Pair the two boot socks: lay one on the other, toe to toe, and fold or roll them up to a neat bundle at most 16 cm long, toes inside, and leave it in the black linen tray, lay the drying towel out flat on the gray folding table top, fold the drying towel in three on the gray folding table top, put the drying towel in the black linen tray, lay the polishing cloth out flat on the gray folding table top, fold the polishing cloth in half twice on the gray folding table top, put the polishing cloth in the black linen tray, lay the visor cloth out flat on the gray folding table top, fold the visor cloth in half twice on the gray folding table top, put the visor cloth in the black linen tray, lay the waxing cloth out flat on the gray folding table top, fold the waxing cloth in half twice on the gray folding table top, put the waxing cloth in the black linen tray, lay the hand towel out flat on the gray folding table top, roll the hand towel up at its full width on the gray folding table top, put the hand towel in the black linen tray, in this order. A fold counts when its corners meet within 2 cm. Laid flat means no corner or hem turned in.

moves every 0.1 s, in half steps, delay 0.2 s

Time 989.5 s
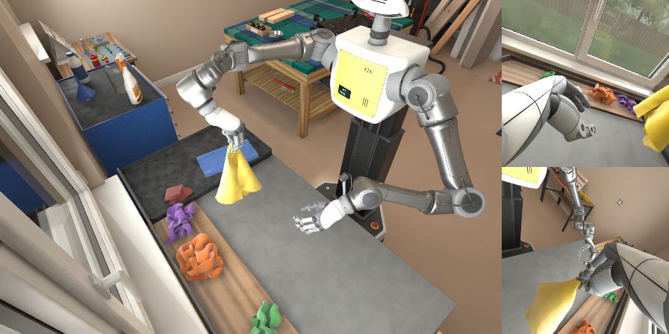C547 R474664431498600498590501456000t518547634i527551635m507552636r489551631e476628519 L529716394431558544554501584035t514475634i525424635m507424635r489424631e663710398

Rt502520491
Rt502520491
Rt502520491
Rt502520492
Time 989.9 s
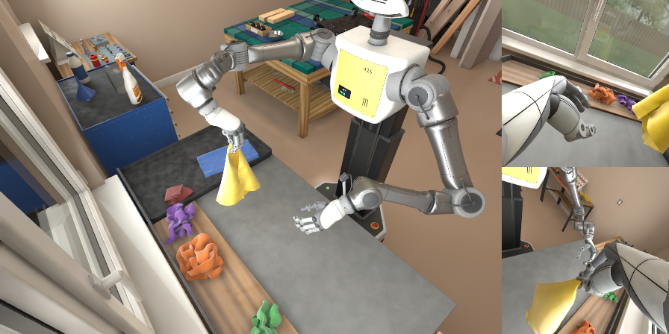C547 R474664431498600498590501456000t518547634i527552635m507552636r489551631e476628519 L529716394431558544554501584035t514475634i525424635m507424635r489424631e663710398

Rt502520492
Rt502520492
Rt502520492
Rt502520491
Rt502520491
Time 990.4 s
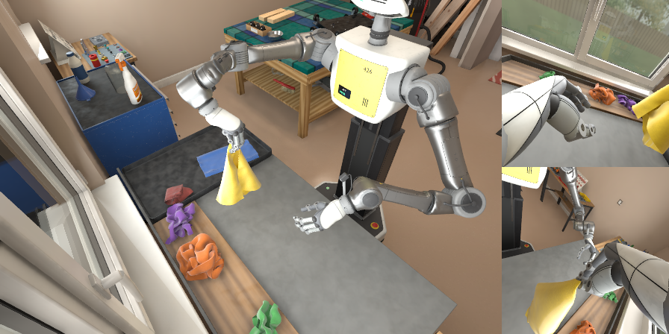C547 R474664431498600498590501456000t518547634i527552635m507552636r489551631e476628519 L529716394431558544554501584035t514475634i525424635m507424635r489424631e663710398

Rt502520491
Rt502520492
Rt502520492
Rt502520492
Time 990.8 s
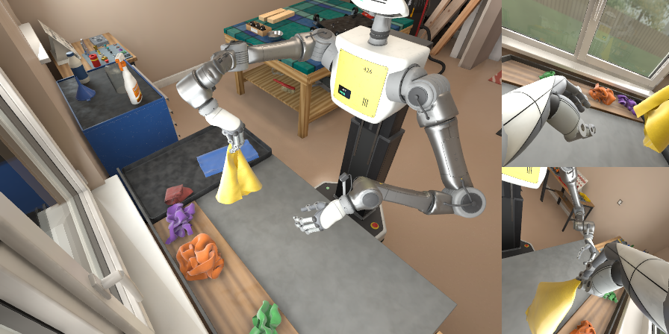C547 R474664431498600498590501456000t518547634i527551635m507552636r489551631e476628519 L529716394431558544554501584035t514475634i525424635m507424635r489424631e663710398

Rt502520492
Rt502520491
Rt502520491
Rt502520491
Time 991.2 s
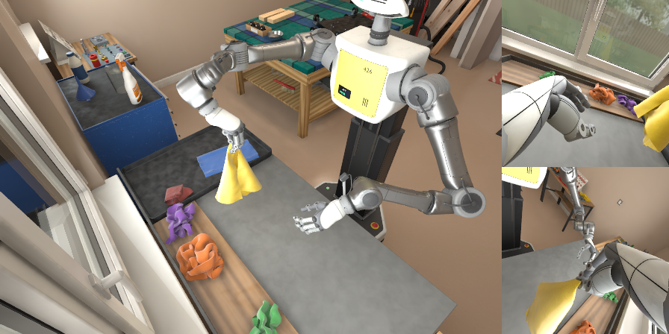C547 R474664431498600498590501456000t518547634i527552635m507552636r489551631e476628519 L529716394431558544554501584035t514475634i525424635m507424635r489424631e663710398

Rt502520492
Rt502520492
Rt502520492
Rt502520492
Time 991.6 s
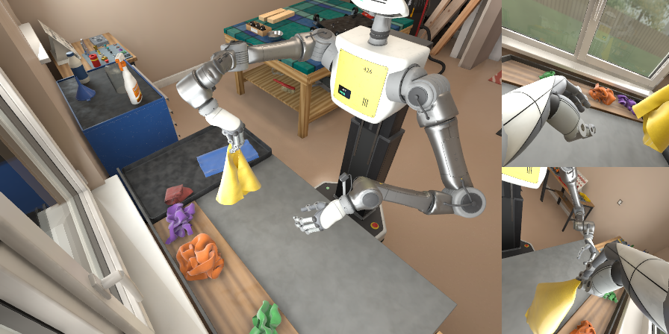C547 R474664431498600498590501456000t518547634i527551635m507552636r489551631e476628519 L529716394431558544554501584035t514475634i525424635m507424635r489424631e663710398

Rt502520491
Rt502520491
Rt502520491
Rt502520492
Rt502520492
Rt502520492
Rt502520492
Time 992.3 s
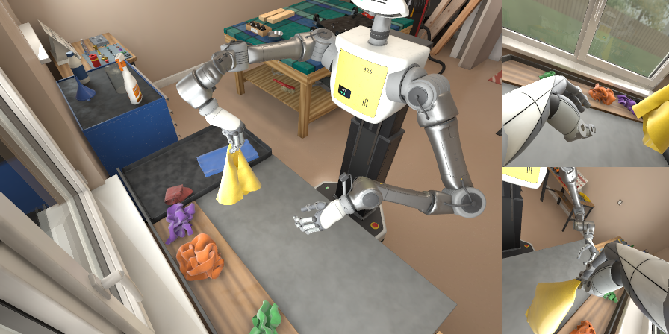C547 R474664431498600498590501456000t518547634i527551635m507552636r489551631e476628519 L529716394431558544554501584035t514475634i525424635m507424635r489424631e663710398

Rt502520491
Rt502520491
Rt502520491
Rt502520492
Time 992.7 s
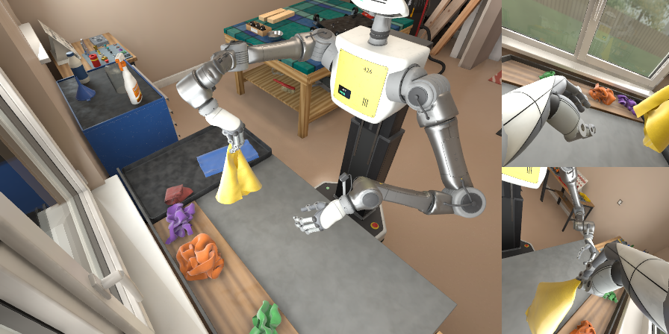C547 R474664431498600498590501456000t518547634i527551635m507552636r489551631e476628519 L529716394431558544554501584035t514475634i525424635m507424635r489424631e663710398

Rt502520492
Rt502520492
R502498504498504503500t502520492
R502498504495510507500t502520491
R500496503492516509500t502520491
R502496501490518510500t502520491
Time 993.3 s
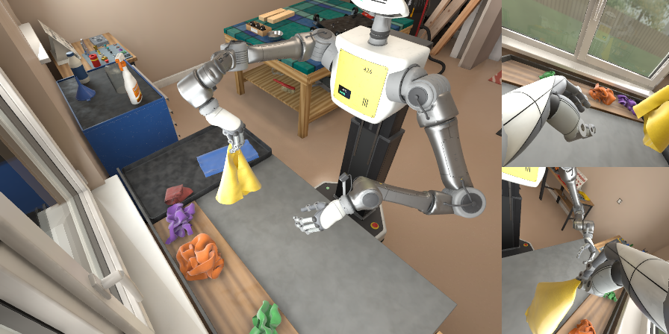C547 R474665431497600497589502454000t518547634i527552635m507552636r489551631e476628520 L529716394431558544554501584035t514475634i525424635m507424635r489424631e663710398

R502498501491520513500t502520492e490494532
R502498501491520513500t502520492
R502498501489518512500t502520492
R502498501489518512500t502520492
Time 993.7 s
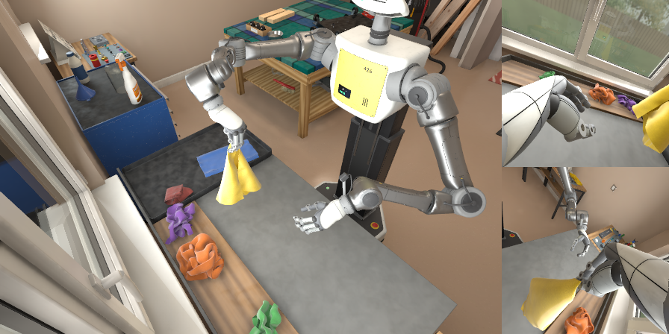C547 R474664430488599492581506442000t518546634i528552635m507551636r489551631e473627527 L529716394431558544554501584035t514475634i525424635m507424635r489424631e664710398

R503498500489520512500t502520492
R502498501491520513500t502520492
R502498501491520513500t502520492
R502498501489520512500t502520492
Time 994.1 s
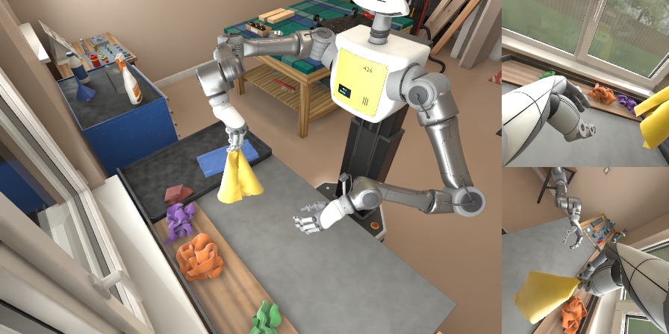C547 R473664429478597488572508431000t518546634i528552635m507551636r489551631e472626534 L529716394431558544554501584035t514475634i525424635m507424635r489424631e664710398

R502500501489518512500t502520492e499492519
R500498500491518513500t502520492
R501496498491520513500t502520492
R503496500491520513500t502520492
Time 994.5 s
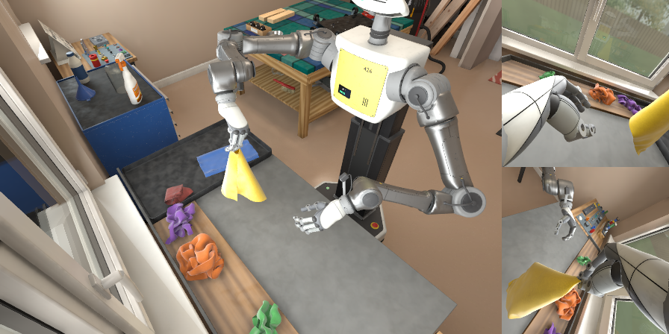C547 R473664429467593486561509421000t518546634i528552635m507551635r489551631e471625539 L529717394431558544554501584035t514475634i525424635m507424635r489424631e663710398

R504500501491518513500t502520492
R503500500491518513500t502520492
R503500500489520512500t502520492
R501500498489520512500t502520492
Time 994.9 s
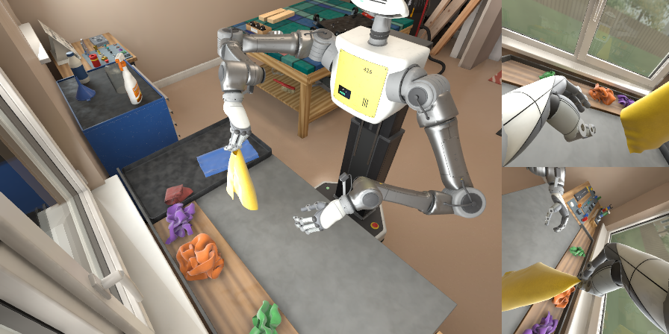C547 R473664428456589485548509413000t518546634i528552635m507551635r489551631e471623542 L529716394431558544554501584035t514475634i525424635m507424635r489424631e663710397

R501498498491518513500t502520492
R501498498491518513500t502520492
R503498500491520513500t502521492
R503498500491520513500t502521492
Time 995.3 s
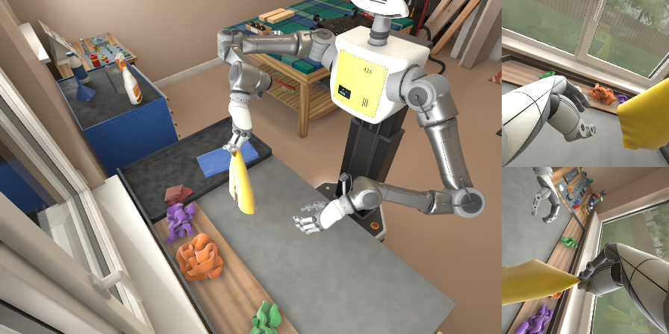C547 R472664427447584486534506406000t518546634i528552635m507551635r489551631e471625542 L529716394431558544554501584035t514475634i525424635m507424635r489424631e663710397

R501500498491520513500t502521492
R501500498492518511500t502520492
R503500500493514510500t502520492
R503498502495508507500t502520492
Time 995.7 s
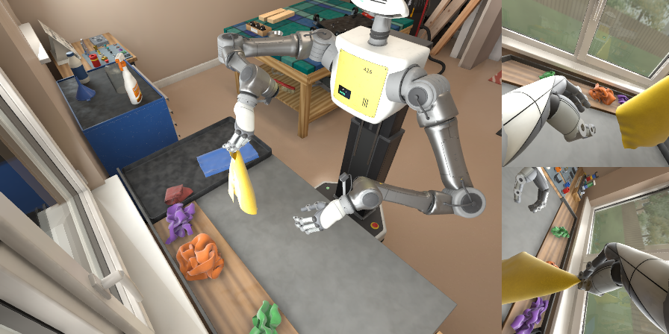C547 R472664426438578489520502402000t518546635i528552635m507551636r489551631e471628540 L529716394431558544554501584035t514475634i525424635m507424635r489424631e663710397

R502498504498504503500t502520492
Rt502520492
R500498503t502520492
Rt502520492
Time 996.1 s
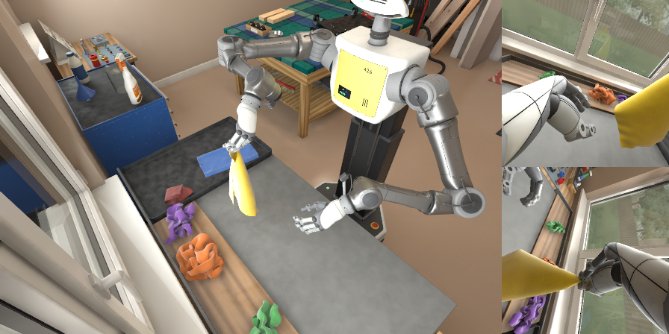C547 R472664426435575491514500401000t518546635i528552635m507551636r489551631e471630538 L529716394431558544554501584035t514475634i525424635m507424635r489424631e663710397

Rt502520492
Rt502520492
Rt502520492
Rt502520492
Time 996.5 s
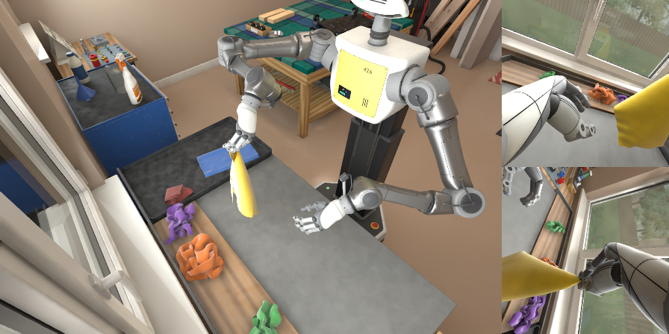C547 R472664426434575491514500401000t518546635i528552635m507551636r489551631e471630538 L529716394431558544554501584035t514475634i525424635m507424635r489424631e663710397

Rt502520492
Rt502520492
Rt502520492
Rt502520492
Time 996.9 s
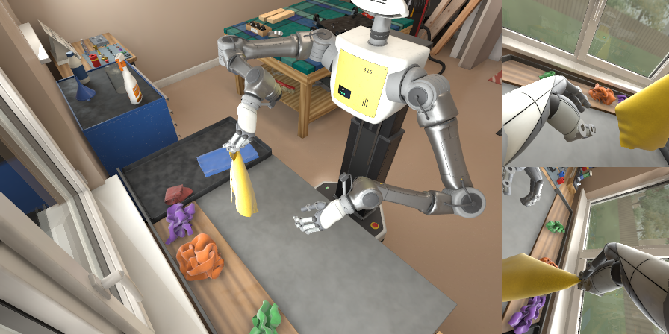C547 R472664426434575491514500401000t518546635i528552635m507551636r489551631e471630538 L529716394431558544554501584035t514475634i525424635m507424635r489424631e663710397

Rt502520492
Rt502520492
Rt502520492
Rt502520492
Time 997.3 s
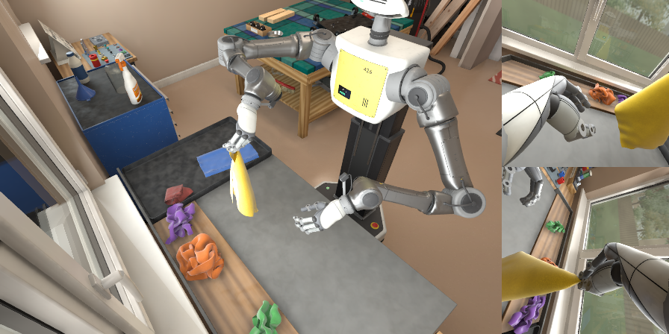C547 R472664426434575491514500401000t518546635i528552635m507551636r489551631e471630538 L529716394431558544554501584035t514475634i525424635m507424635r489424631e663710397

Rt502520492
Rt502520492
Rt502520492
Rt502520492
Rt502520492
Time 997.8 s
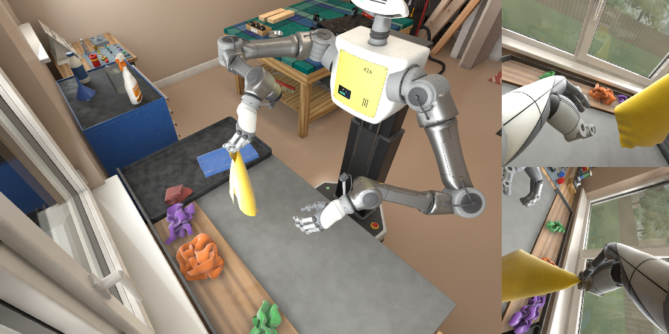C547 R472664426434575491514500401000t518546635i528552635m507551636r489551631e471630538 L529716394431558544554501584035t514475634i525424635m507424635r489424631e663710397

Rt502520492
Rt502520492
Rt502520492
Rt502520492
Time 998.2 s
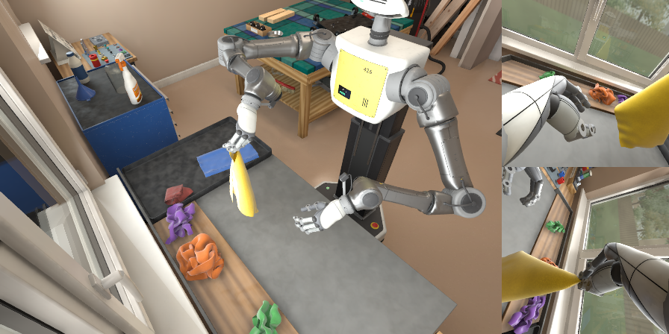C547 R472664426434575491514500401000t518546635i528552635m507551636r489551631e471630538 L529716394431558544554501584035t514475634i525424635m507424635r489424631e663710397

Rt502520492
Rt502520492
Rt502520492
Rt502520492
R502498504500496500500t502520492
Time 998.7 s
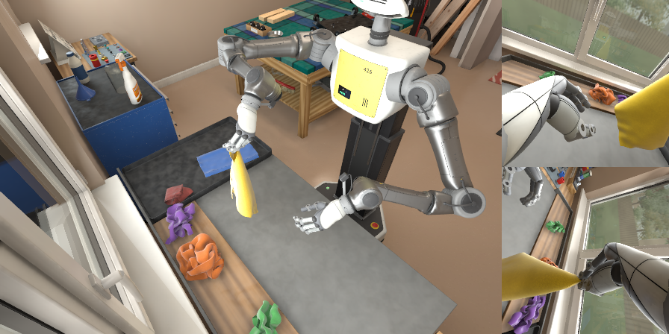C547 R472664426434575491514500401000t518546635i528552635m507551636r489551631e471630538 L529716394431558544554501584035t514475634i525424635m507424635r489424631e663710397

R502498504500490500500t502520492
R502498504501482498500t502520492
R504498505501476498500t502520491
R503498507501472498500t502520491
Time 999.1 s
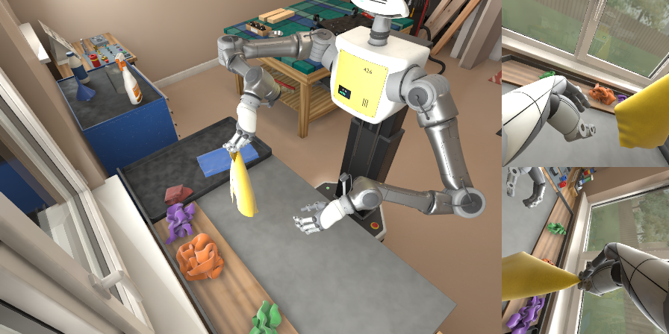C547 R472663426435575488519500402000t518546635i528552635m507551636r489551631e470630539 L529716394431558544554501584035t514475634i525424635m507424635r489424631e663710397

R503500507501472498500t502520491
R504500505501472498500t502520492
R504498505501472498500t502520492
R504496505501472498500t502520492e499484519
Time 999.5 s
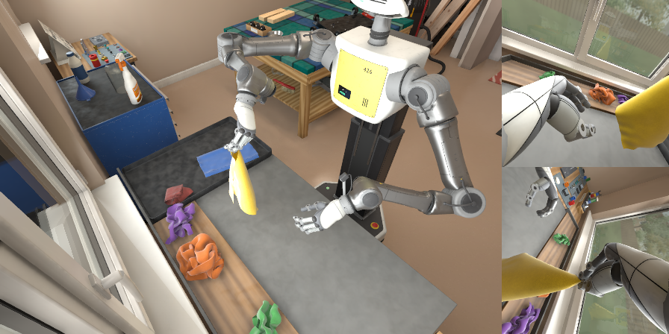C547 R473664426439576476538502408000t518546634i527552635m507551635r489551631e470629544 L529716394431558544554501584035t514475634i525424635m507424635r489424631e663710397

R504496505501472498500t502521491
R504498505501472498500t502521491
R504502505501472498500t502521491
R502498504501472498500t502521492
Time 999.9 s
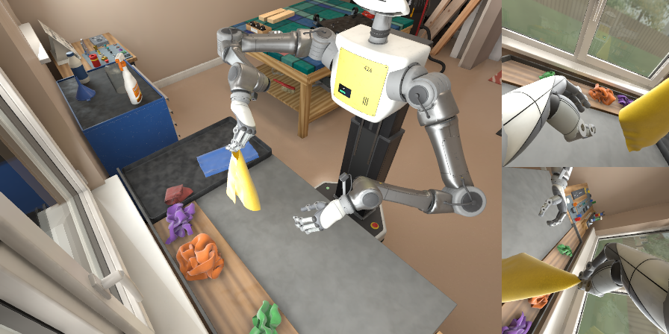C547 R474663426446576465556502417000t518546634i527552635m507551635r489551631e470626548 L529716394431558544554501584035t514475634i525424635m507424635r489424631e663709398

R502498504501472498500t502521492
R505498503501472498500t502521492
R505498503501472498500t502520491
R505498503501472498500t502520491
